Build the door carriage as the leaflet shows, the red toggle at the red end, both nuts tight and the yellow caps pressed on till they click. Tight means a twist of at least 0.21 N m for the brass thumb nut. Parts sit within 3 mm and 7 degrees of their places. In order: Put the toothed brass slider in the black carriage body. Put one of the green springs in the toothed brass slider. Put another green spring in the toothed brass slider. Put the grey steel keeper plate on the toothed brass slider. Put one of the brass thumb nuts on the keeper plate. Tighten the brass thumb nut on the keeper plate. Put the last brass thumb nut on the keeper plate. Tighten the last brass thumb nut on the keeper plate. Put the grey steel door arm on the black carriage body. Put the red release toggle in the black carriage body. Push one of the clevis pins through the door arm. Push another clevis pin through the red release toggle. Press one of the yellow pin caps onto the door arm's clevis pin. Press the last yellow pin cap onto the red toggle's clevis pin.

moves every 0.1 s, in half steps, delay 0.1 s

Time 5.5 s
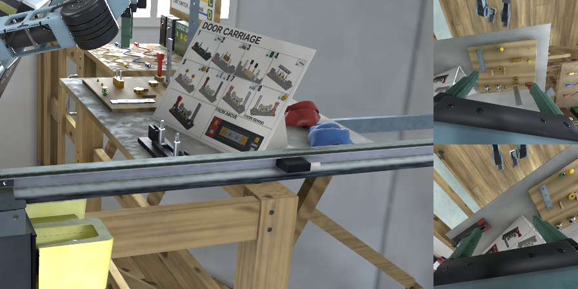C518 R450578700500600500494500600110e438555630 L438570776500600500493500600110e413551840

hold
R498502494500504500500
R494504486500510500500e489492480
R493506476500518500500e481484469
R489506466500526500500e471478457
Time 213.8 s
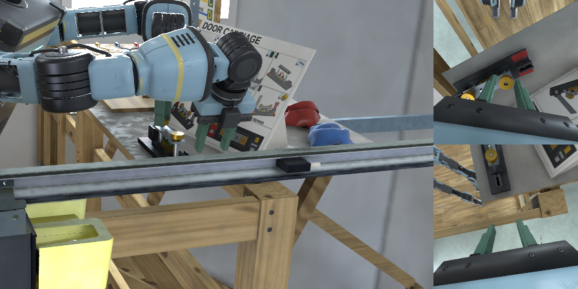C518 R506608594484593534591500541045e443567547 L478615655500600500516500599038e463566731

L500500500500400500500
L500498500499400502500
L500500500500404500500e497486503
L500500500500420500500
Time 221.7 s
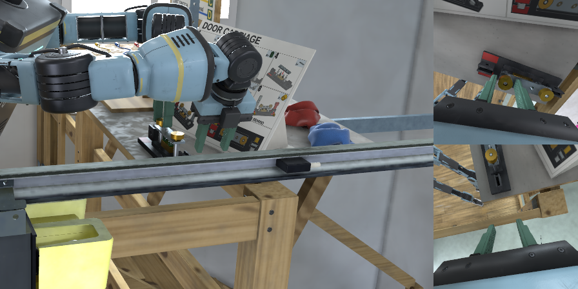C518 R506608594484593534591500541045e443567547 L477616656500600499560500420038e464571731

L500500500499400502500
L500500500499400502500
L500500500500400500500e498488499
L500500500500398500500
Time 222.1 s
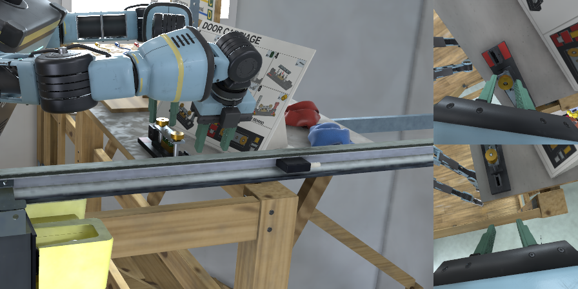C518 R506608594484593534591500541045e443567547 L477616655500600499600500491038e464570731

L500498500500398500500
L500502500501400503500
L500500500499400502500e499490502
L500500500500400500500
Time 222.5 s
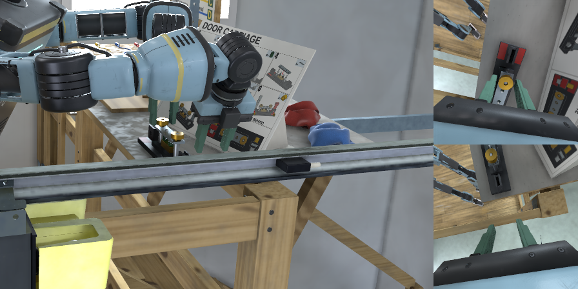C518 R506608594484593534591500541045e443567547 L478616655500600499579501562038e464568731

L499498502500400500500
L500498500500400500500e497486501
L500500500500400500500
L501500498500398500500
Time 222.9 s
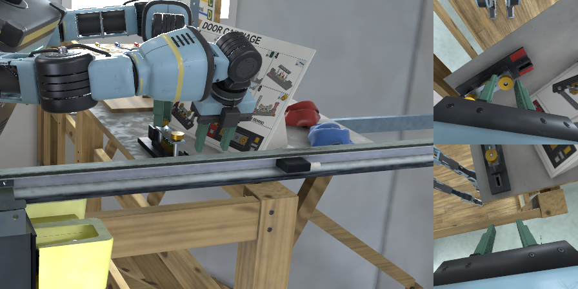C518 R506608594484593534591500541045e443567547 L478615655501600499516500599038e463565732

L500502500499400502500
L500500500499400502500e498488499
L500498500500400500500
L500498500500402500500
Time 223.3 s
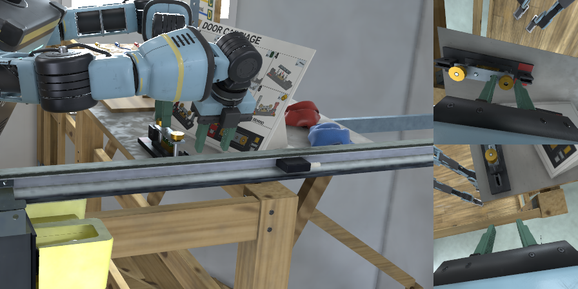C518 R506608594484593534591500541045e443567547 L478616655500600500452500588038e463564732

L499500502500420500500
L499500502500442500500
L500500500500470500500e499490497
L500500500500490500500
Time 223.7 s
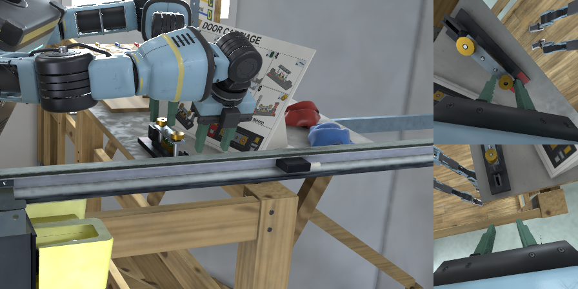C518 R506608594484593534591500541045e443567547 L478616656500600500414500551038e463562732

hold
hold
L500500500499500502497
hold
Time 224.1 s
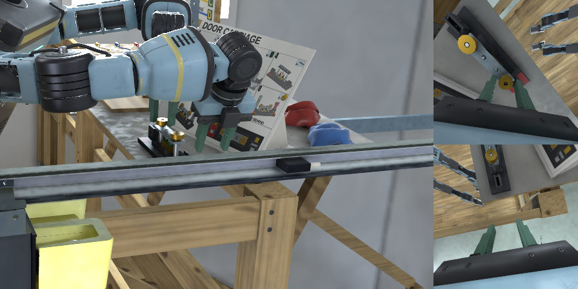C518 R506608594484593534591500541045e443567547 L478615656500600500414500551038e462562732

L500500500500500500497
hold
L500500500500500500497
hold
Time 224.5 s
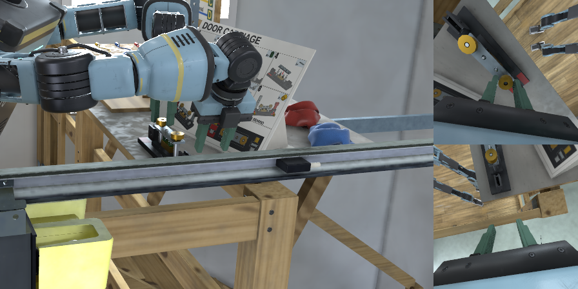C518 R506608594484593534591500541045e443567547 L478615656500600500414500550030e463562732

L500500500500500500497
hold
L500500500500500500497
L500500500500500500497
L500500500500500500497
L500500500500500500497
L500500500500500500497
L500500500500504500497
L500500500500522500497
L500500500500544500497
L500502500500568500497
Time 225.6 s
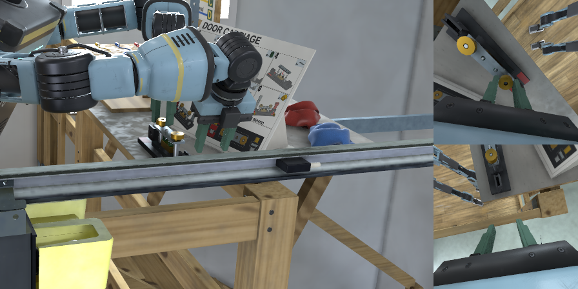C518 R506608594484593534591500541045e443567547 L478615656500600500420500560029e463563732

L500502500500588500497
L500502500500600500497e502510501
L500502500500602500497
L500502500499600497497
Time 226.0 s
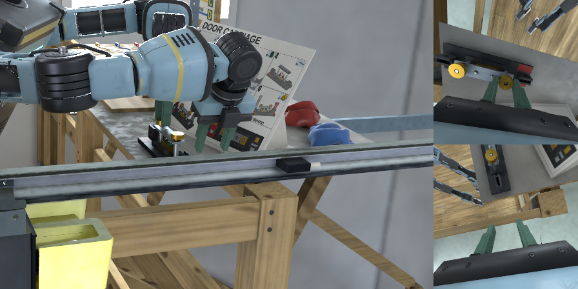C518 R506608594484593534591500541045e443567547 L478615655500600500473500596029e463565731

L500502500498600499500e501504498
L500502500500600500500
L500502500500600500500
L500502500500602500500
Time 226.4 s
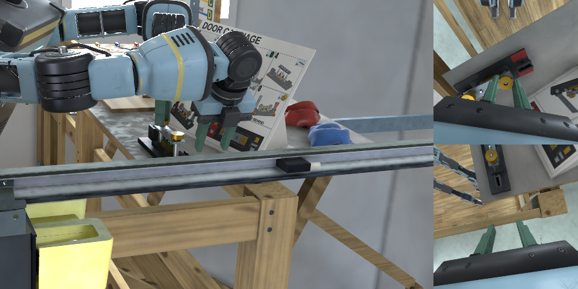C518 R506608594484593534591500541045e443567547 L478615655500600500537500593029e463566731

L500502500500602500500e501506498
L500502500500600500500
L500502500498600499500
L500502500498600499500
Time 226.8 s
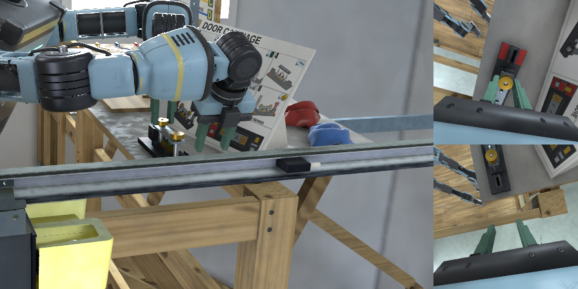C518 R506608594484593534591500541045e443566547 L477615656500600500590500543029e463568731

L500502500500602500500e501508503
L500502500501602498500
L500502500501600498500
L500502500500600500500e500504500
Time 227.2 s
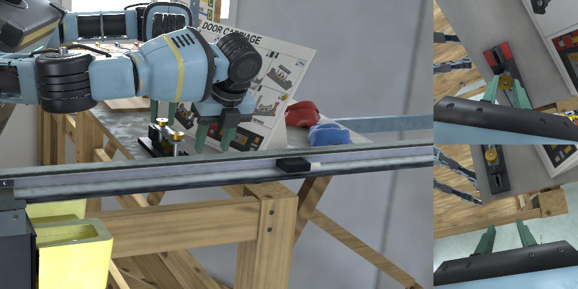C518 R506608594484593534591500541045e443567547 L477616656500600499592500461029e464571731

L500502500500600500500
L500502500498602499500
L500502500498600499500e500504500
L500502500500600500500
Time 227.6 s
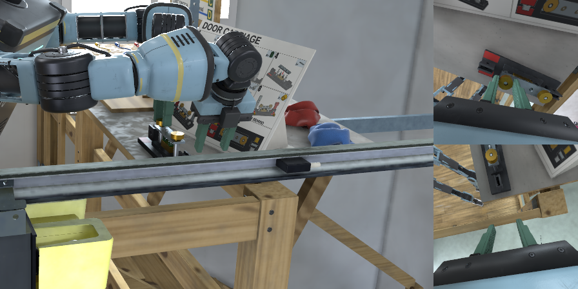C518 R506608594484593534591500541045e443567547 L477616656499600499541500409029e464572731

L500502500500602500500
L500502500498602499500
L500502500498600499500e501502498
L501502498500600500500
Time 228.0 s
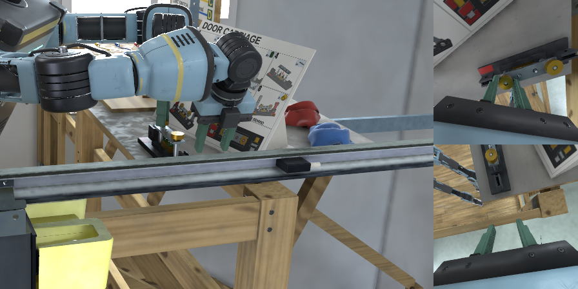C518 R506608594484593534591500541045e443567547 L478616656499600500477499403029e464573731

L501502498500596500500
L501502498498580499500
L500502500498558499500
L500502500498532499500
